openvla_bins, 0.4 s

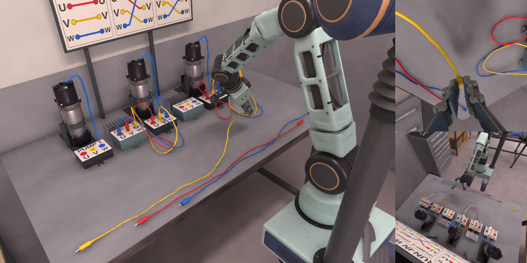R 195 -83 1178, 41 40 82, -51 -64 57, 11. Base. Camera 715, -4 -82 -56

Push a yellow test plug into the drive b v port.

76 105 125 133 132 209 0 128 128 128
